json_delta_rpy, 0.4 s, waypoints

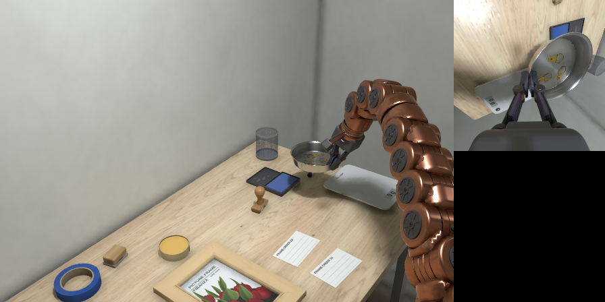R 611 -450 147, 36 -6 -93, 92 -14 37, 3. Camera 62 640 872, 58 -65 -49, -77 -64 -4

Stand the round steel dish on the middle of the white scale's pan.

{"arm": {"position": {"x": -84.7, "y": -117.6, "z": -42.7}, "rotation": {"roll": -0.3, "pitch": -0.2, "yaw": 4.5}, "grip": 0.00}}
